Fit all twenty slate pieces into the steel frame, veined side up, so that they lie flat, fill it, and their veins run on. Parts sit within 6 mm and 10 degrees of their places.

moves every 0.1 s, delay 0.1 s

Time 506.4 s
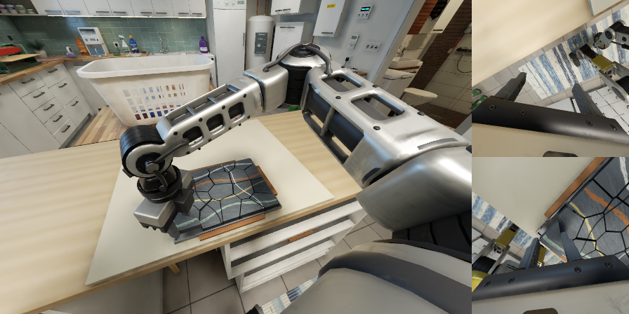C540 R467589294500600500523500597042e528516328 L396576240500600501594500465092e385531168 E471540

R499500500
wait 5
R501501501
R502503501
R501508500
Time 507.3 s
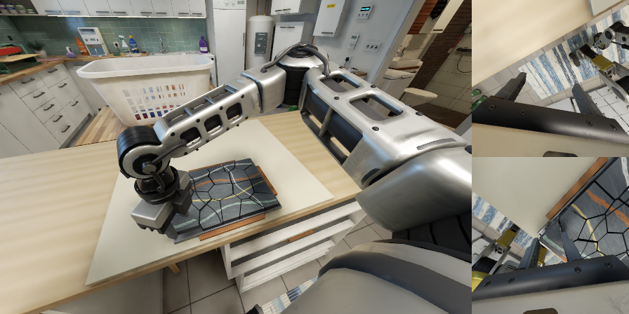C540 R467589294500600500523500597042e528517328 L396576240500600501594500465092e385531168 E471540

R500511500
R500508500
R500504500
R500502500
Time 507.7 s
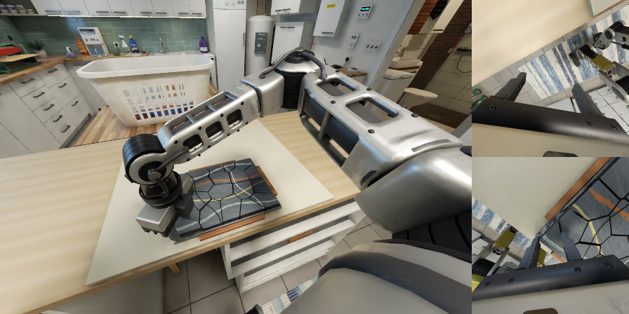C540 R467593294500600500523500597042e528519329 L396576240500600501594500465092e385531168 E471540

R500501500500500500515
R500500500500500500507
R500500500
hold
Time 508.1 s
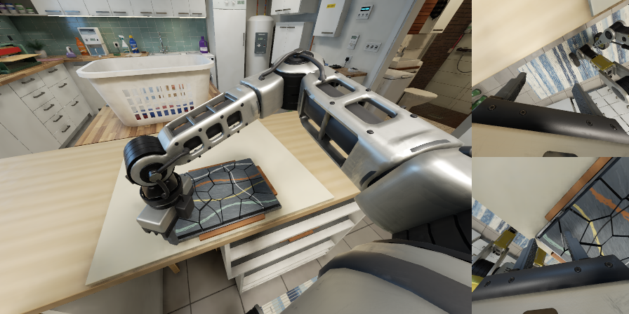C540 R467593294500600500523500597049e528519329 L396576240500600501594500465092e385531168 E471540

hold
hold
R500484500
R500468500500500500540
R502461501
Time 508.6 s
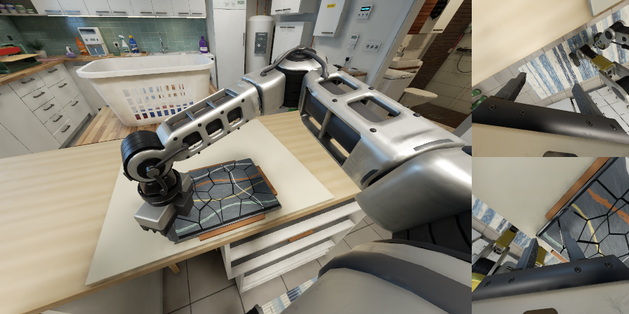C540 R467589294500600500523500597050e528518328 L396576240500600501594500465092e385531168 E471540

R506464503500502500500
R518469510500507500500
R531474517500513500500
R544480524500517500500e555489501
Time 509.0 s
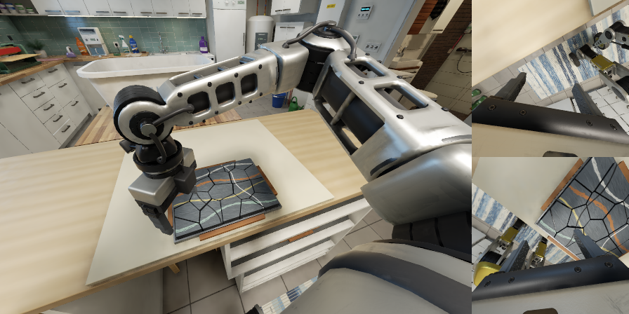C540 R473574297500600500529500596089e535510328 L396576240500600501594500465092e385531168 E471540

R551485528500520500500
R555491530500521499500
R555496530500521499500
R555500531500521499500
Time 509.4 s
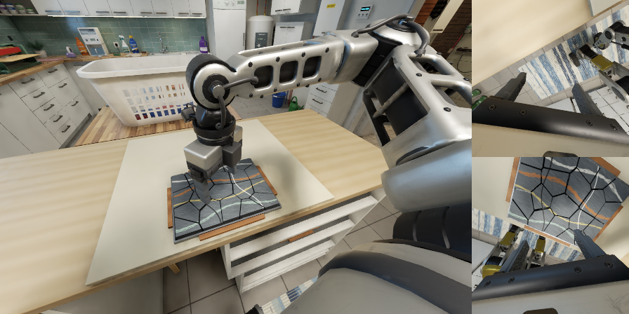C540 R497568311500600500559500581089e567510327 L396576240500600501594500465092e385531168 E471540

R555501531500522499500
R555500530500522499500
R555500530500521499500
R556501531500521499500
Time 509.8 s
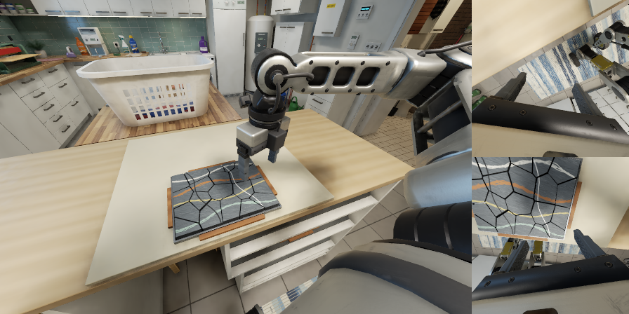C540 R520568324500600500581500558089e592518317 L396576240500600501594500465092e385531168 E471540

R556501531500521499500
R554500531500521499500
R552500529500520499500
R544501525500517499500
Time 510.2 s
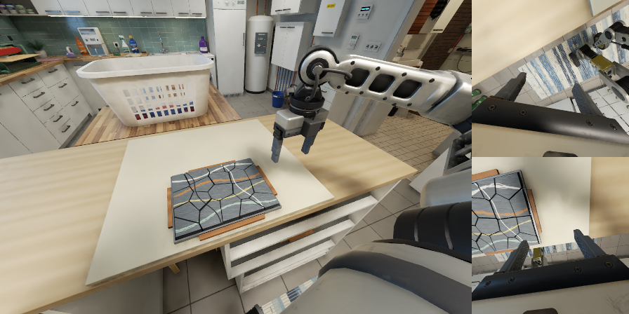C540 R543568336500600499595501531089e606527304 L396576240500600501594500465092e385531168 E471540

R535501519501514499500
R521500512501509499500
R511500506
R504500503500501499500
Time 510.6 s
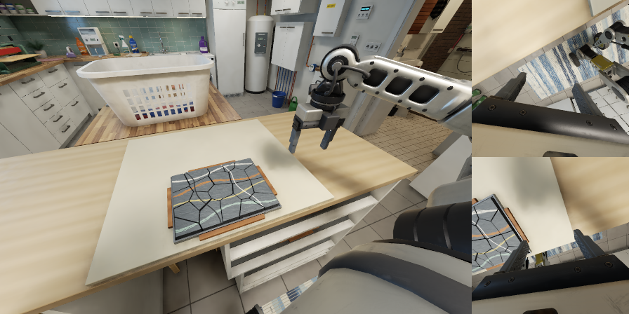C540 R553568342500600500598500518089e609529300 L396576240500600501594500465092e385531168 E471540

hold
hold
hold
hold
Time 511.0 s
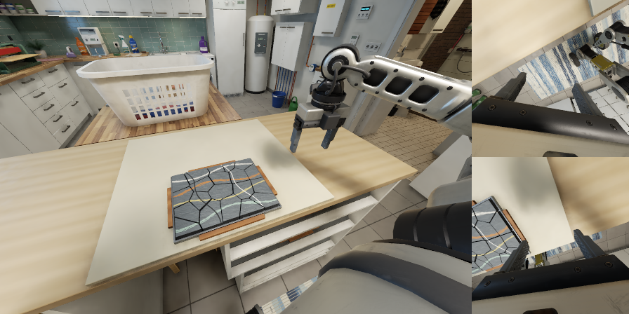C540 R553568342500600500598500518089e609529300 L396576240500600501594500465092e385531168 E471540

hold
hold
hold
hold
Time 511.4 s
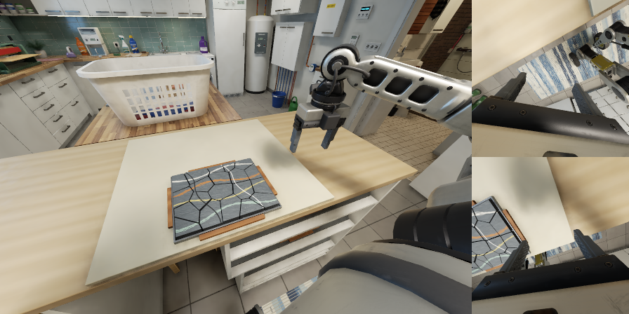C540 R553568342501600500598499518089e609529300 L396576240500600501594500465092e385531168 E471540

hold
hold
hold
hold
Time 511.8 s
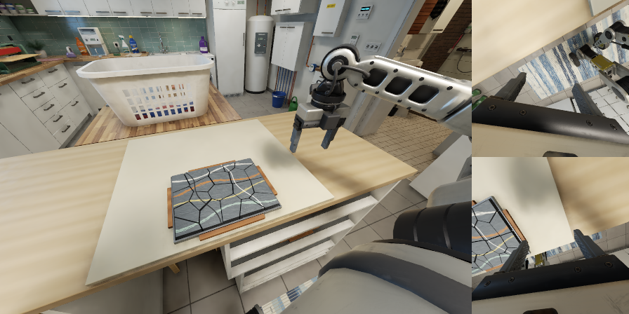C540 R553568342501600500598499518089e609529300 L396576240500600501594500465092e385531168 E471540

done
